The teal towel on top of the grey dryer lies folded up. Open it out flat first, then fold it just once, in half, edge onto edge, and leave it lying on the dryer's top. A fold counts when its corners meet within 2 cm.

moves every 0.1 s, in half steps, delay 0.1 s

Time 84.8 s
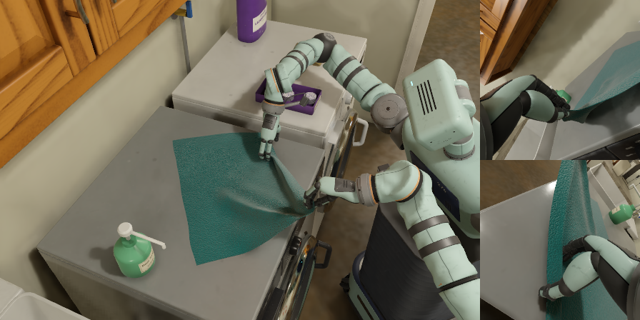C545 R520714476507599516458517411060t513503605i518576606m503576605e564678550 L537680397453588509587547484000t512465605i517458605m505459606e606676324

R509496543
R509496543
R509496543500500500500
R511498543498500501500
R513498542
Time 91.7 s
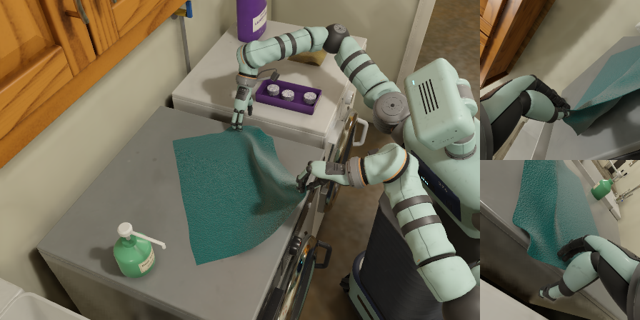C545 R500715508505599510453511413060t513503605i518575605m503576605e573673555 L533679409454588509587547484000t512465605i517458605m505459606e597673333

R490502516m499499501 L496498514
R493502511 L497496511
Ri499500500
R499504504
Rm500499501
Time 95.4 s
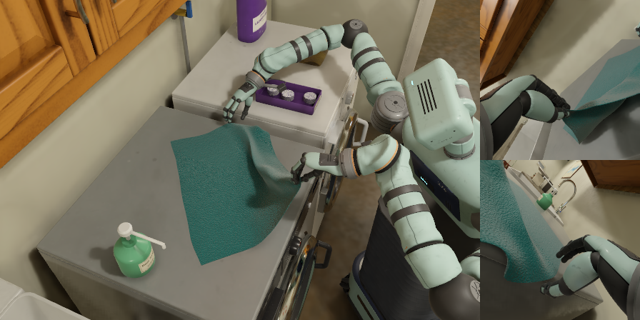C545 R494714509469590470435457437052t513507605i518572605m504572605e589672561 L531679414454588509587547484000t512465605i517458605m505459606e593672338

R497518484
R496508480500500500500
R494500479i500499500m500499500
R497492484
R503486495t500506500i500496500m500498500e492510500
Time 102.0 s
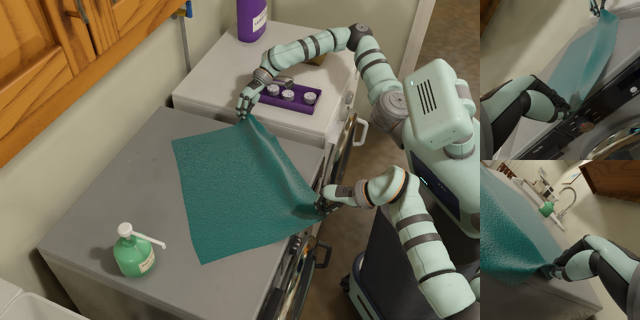C545 R499710506471591469437458435000t513533605i518542605m505542606e593677563 L548705410479597508592523467000t511465604i517458605m505458606e599681328

R493514492503496497500 L512534498498500494500m499509495
R495512491505496496500 L508532500499500496500
R496510493505498496500 L506526498499500496500
R498504494 L506514498
R501500497
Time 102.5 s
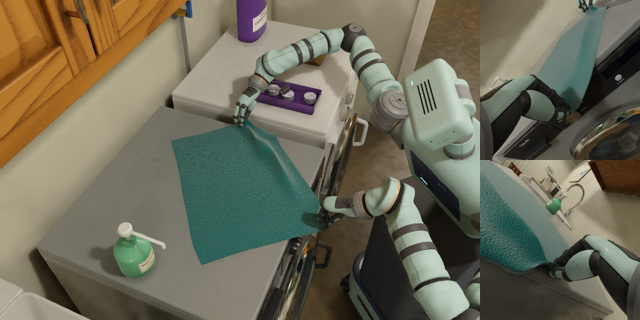C545 R497715504475593472438462431000t513534605i518542605m505543606e589677562 L551715410484598506592517466000t511465604i517458605m505458606e599686327

hold
hold
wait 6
R501496497 L504498499i499515493
R499494498500498500500t501518493i499489495m499493497 L506498498t503484494i499512495m499507496
R499494498t500505497i500499499m499501499 L507498496t502497498i500501499m499498498
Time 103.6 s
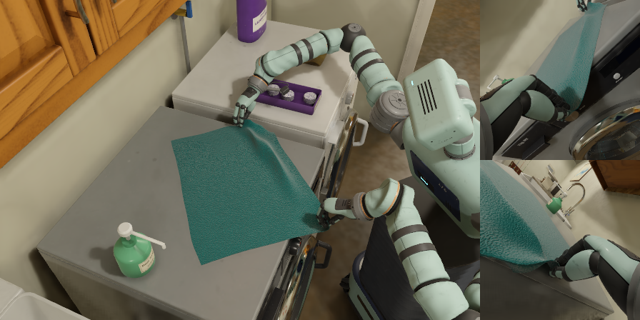C545 R497715504475593472438463431000t513534605i518542605m505543606e588676562 L551716410484599506592517466000t511465604i517458605m504458606e599686327

R499494498500500500500t499502499i499502500m499501499 L507496496t502500500i501498500
R501492497t498495499i497508500m500507499 L508496498t503507500i502492500m501492499
R502492499t498499499i498503499m500503499 L508496498t503502500i501496499m501498499
R500492500t499493499i499508498m500508499 Lt503508500i501491499m501492500
R500492500t500497500i500503500m500502500 L505496496t501503500i500497500m500498500
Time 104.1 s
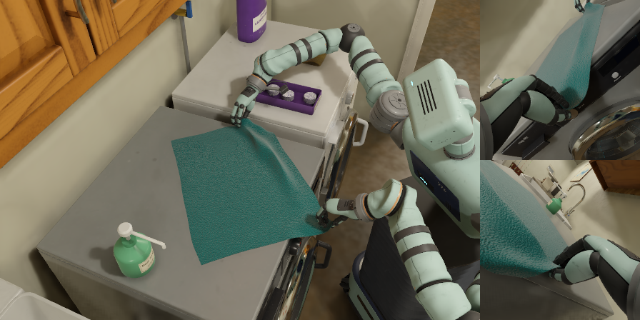C545 R496714504475593472439463430003t513531605i517547605m504547605e588676562 L552716410484599506592517466004t512469604i518452605m504452605e600686327

R507488510t500493500i500507500m500507500 L507490496t500507500i500493500m500493500
R512482519t500496500i500503501m500503501 L506480498501500502500t499503500i500498500m500498500
R509472514500504500500t500492500i500507500m500508500 L502468499501498504500t499507500i500493500m500492500
R499462504500508500500 L493458498502496506500t500508500i500493500m500492500
R490456495500510500500 L477452494502494508500t500507500
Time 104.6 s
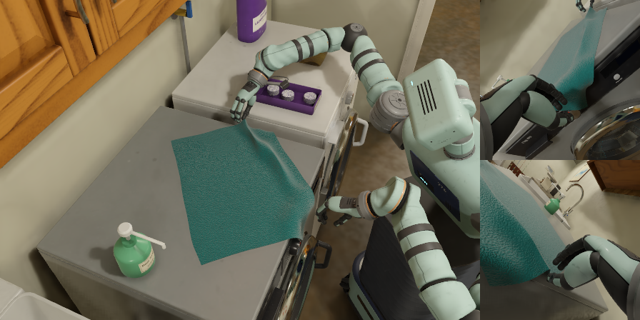C545 R497710507475593472438463431017t512524604i517554605m504554605e590676562 L553712409483598506592518466017t513476605i518445605m504446605e601683326

R481456487500512500500 L462452493503492510500t500502500i500499500m500499500
R474470485500514500500 L451470492504492513500t500501500i500499500m500499500
R467488483501514502500 L443486490505490515500m500501500
R457496478501514502500 L431494486505488517500
R450498474500514500500 L419496483503488518500t500499500m499500500
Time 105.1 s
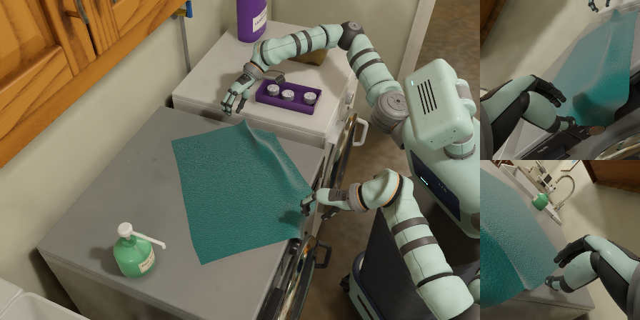C545 R491703504472593476430463439026t512520604i517558605m504559605e585674560 L541703407473596508592528474029t513481605i518440605m504440605e599682328

R443498472500516500500 L412496481503486518500i500501500m500501500
R439498471501516502500 L408498480504486520500
R439498471501514502500 L408498480504488520500t500496499i500502500
R438500469499514503500 L410500480503490518500t500499500
R435504466499512503500 L406504481502492514500
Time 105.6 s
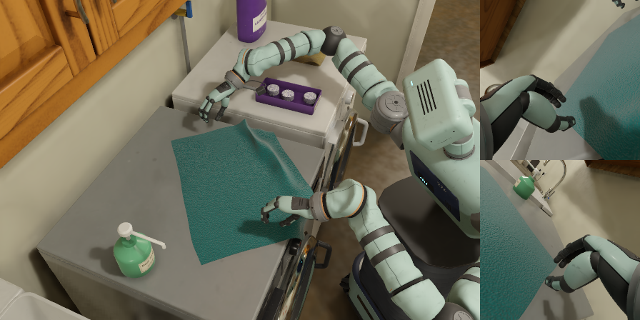C545 R474703497470593480422464449026t512520604i517558605m504559605e570674553 L515702402457590507589543486027t513480604i518441605m504441605e593690333

R430508463501510502500e430512450 L399508479502494512500t500501500
R427512462503510501500e430510442 L397514477502494512500t500501500
R429512461501510502500e433512439 L404518479500494513500
R444516467501510502500e446514446 L424520484500494513500
R462518478501510502500 L446520487502494512500
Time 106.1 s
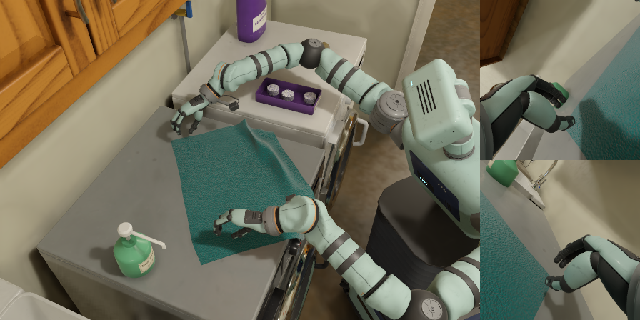C545 R454707486468593482417463457026t512520604i517558605m504559605e552677540 L487706396448585505585552492026t513480604i518442605m504441605e585696344

R481518487 L473522494500496508500
R496518495501504502500 L493520498
R504520501 L503522501
R504520501 L504520499501500502500
R504512499 L504512499
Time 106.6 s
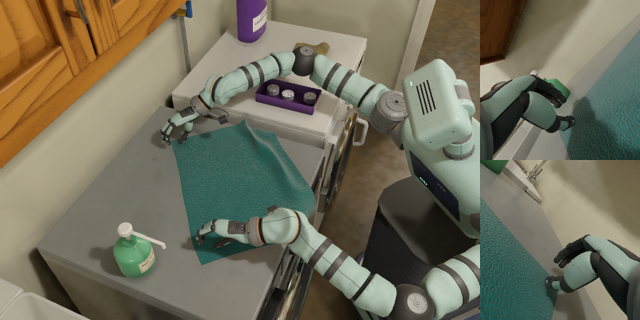C545 R448713483466593484415463462026t512520604i517558605m504559605e548679535 L479713395443582503582557495026t513480604i518442605m504441605e583702348

L504504499
hold
R499502498t501497501 Lt500504501
hold
R499502498t501496501 L497500499t500505501
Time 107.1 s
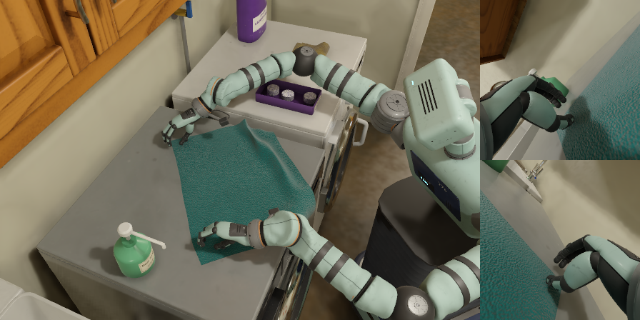C545 R449715484466593484415463462024t512522604i517558605m504559605e548680535 L479714395443582504582557495023t513477604i518442605m504441605e583703348

R491504497 L492502494t500506501
R482504495t502496501 L484504490
R477504493 L477504488t499506501
R474504491 L475504487t498507501
R472504492 L473504487e491490518
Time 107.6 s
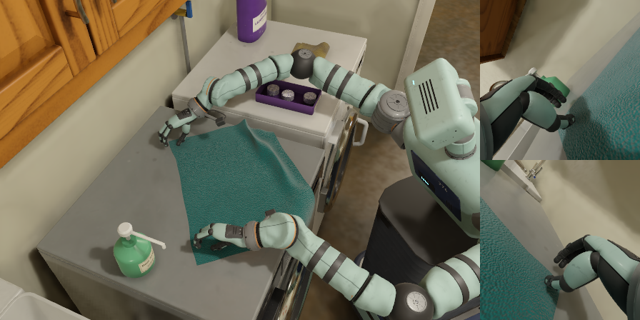C545 R445714483466593484415463462026t514520604i517558605m504559605e545681532 L477714393443582504582557495024t514478604i518442605m504441605e582702349

R472504492t499497500 L472506485t497507501e489488520
R470506490 L471504486
R470506490 L470506484t496508501
R467506489t498498501 L467506483
R465504490 L466506483t495508501
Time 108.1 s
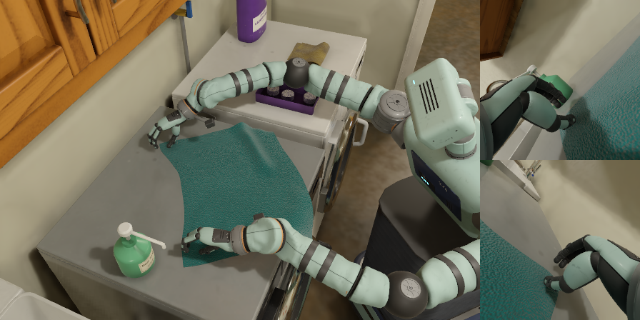C545 R438714481467593484415463462027t514519604i517558605m504559605e540684524 L470714390443582504582557495025t515479604i518442605m504441605e580699354

R465504488t498499501 L466508483
R467506487 L466508485t495508501
R479508492t498501500 L477506488t495508501
Rt498501500 Lt495508501
Rt498501500 Lt495508501
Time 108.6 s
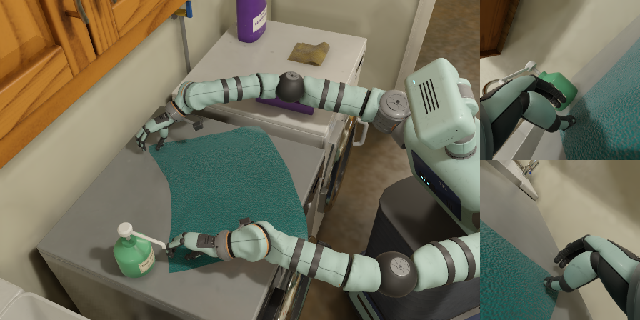C545 R430714478467593484415463462028t513518605i517558605m504559605e535687512 L462714387443582504582557495026t514480604i518442605m504441605e576696364

hold
Lt494508501
hold
hold
Rt497500499
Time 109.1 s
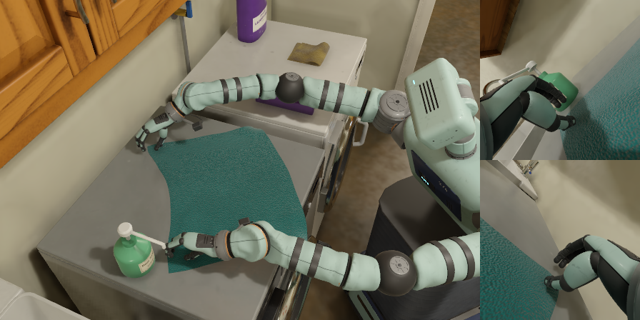C545 R430714478466593484415463462026t513520605i517558605m504559605e535688512 L462713387443582504582557495026t513480605i518442605m504441605e576696364

hold
Lt494507500
R499504498
R497504497501500502500 L498510494501500502500t498500499
R492502496500502506500 L494510494500500506500t500492498i500503499m500502499
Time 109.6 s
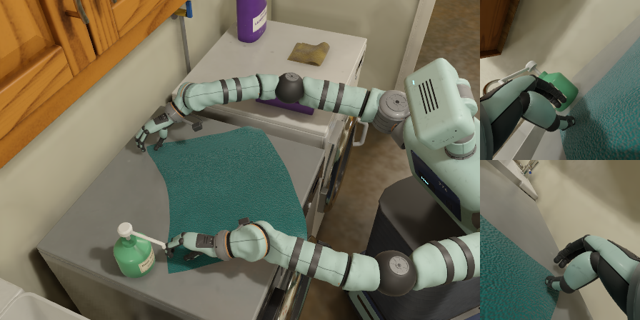C545 R430714478466593484415463462026t512520604i517558605m504559605e535688512 L461713387443582504582557495026t512480605i518442605m504441605e576696364

R490502495499504509500 L491510492499500509500t500497500i500503500m500504500
R488502495497504509500t499500501 L491506492501500510500t500498500i500501500m500501500
R488502495497504509500t499499501 L494504494501500510500t499503501i500499501
R490502495497504509500 L494504494501500510500t499501501i500503501m500504501
R492502494496502508500 L496504495500498508500t499501501m500504500
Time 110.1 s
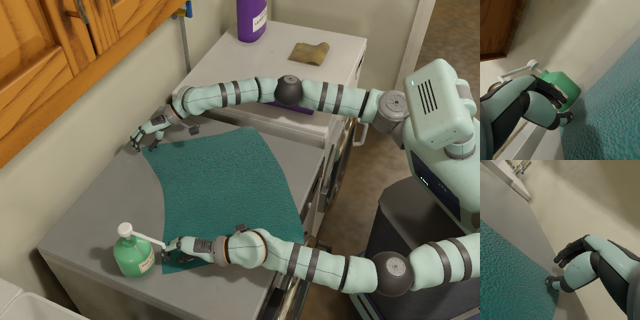C545 R426714477459590483417456466026t512520604i517558605m504559605e534689511 L458715386436577504577564495018t514473603i518443605m504443605e576698365

Rt500499500 L499504496t499499500i500503499m500502500
R501504497501502502500 Lt498502501i500502500m500502500
Li500501500
Rt500499501
Lt497504501
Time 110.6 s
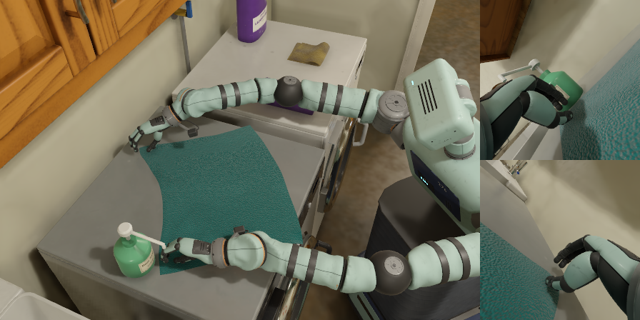C545 R425714477457588483417453468026t512520604i517558605m504559605e534689510 L457715385434575504575566496012t514472604i518447606m504447606e576699366

R503496497t501498501 L506496500499500498500t497505501
R504482499 L506480500501500496500
R508472500 L511468501500500494500t497506501i500499500m500499500
R515466502501498502500 L520466502498502494500t499503500
R522470504500496500500t500499499i500502500m500502500 L528470504498504494500t501502500i500497500m500497500
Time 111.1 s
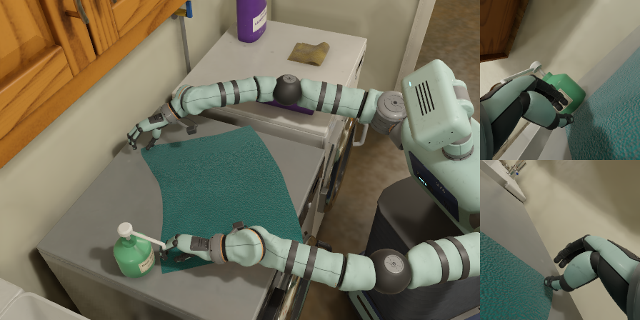C545 R424712477457589483417454468027t513519605i517558605m504559605e534688511 L457712385437577504577563496016t512476605i518447606m504447606e576696366

R532476509500492500500e510488526 L538476507500506492500
R547482517500488500500t500498499i500503500m500503500 L550482507500506492500t501502500i500496500m500496500e516492449
R562484525500486500500t500498500 L567484508500508492500e526494434
R576484531499486498500t500497500i500503500m500503500 L583484510500510492500t500503500i500497500m500497500e531498430
R588486536499486498500 L592486513500510492500t500503500i500497500m500497500e532500436
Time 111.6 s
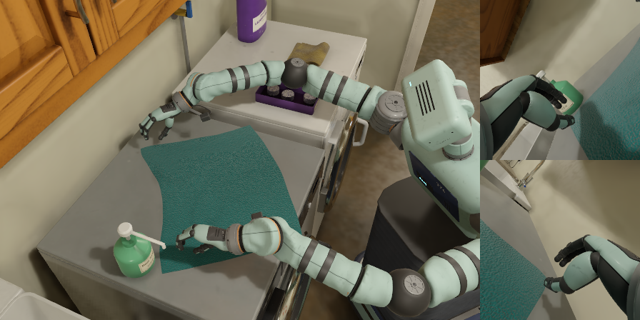C545 R436706482458588479421453460032t513517604i517561605m504562605e540683525 L471705388443582506581557490024t512479605i518443606m504443606e580693352

R595488538501486497500t500496500i500504500m500503500 L596490514500508492500i500497500m500497500e536498441
R598490539501486497500t500497500 L596492514500508492500t501504500i500496500m500496500
R593494538499486498500t500496500i500504500m500503500 L592494513500510492500
R588496536499486498500 L586496515500510492500t500504500i500496500m500496500
R583496531501486497500t500497500i500503500m500504500 L580498515500510492500i500498500
